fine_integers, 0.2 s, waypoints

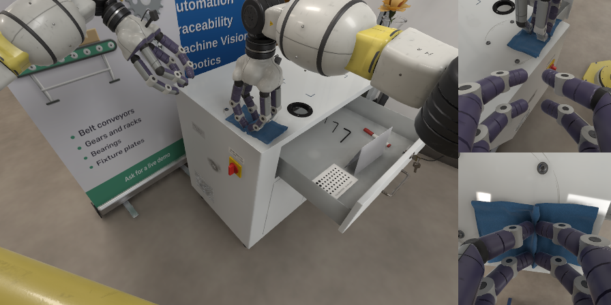R 817 131 876, 0 0 -100, -41 -91 0, 0, tips 29 -12 235, 29 13 235, -29 11 234, -29 -14 234. L 828 399 981, 1 -70 -71, -100 -1 0, 22, tips 30 24 234, 29 -24 235, -29 -24 235, -29 24 235. Camera 149 23 1397, 67 20 -71, 29 -96 0
81750,13144,87586,-30724,6539,-73,0,2937,-1199,23514,2948,1326,23511,-2948,1095,23371,-2948,-1445,23414,82811,39907,98089,17725,-17578,7314,2204,2969,2370,23423,2948,-2394,23456,-2948,-2374,23465,-2948,2424,23460

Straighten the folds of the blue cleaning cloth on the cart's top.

81830,13283,88786,-30550,6783,-127,16,2937,909,22508,2948,-1744,22030,-2948,-1405,22141,-2948,1208,22137,82828,39903,98081,17725,-17577,7313,2217,2969,2377,23422,2948,-2417,23415,-2948,-2445,23480,-2948,2414,23465
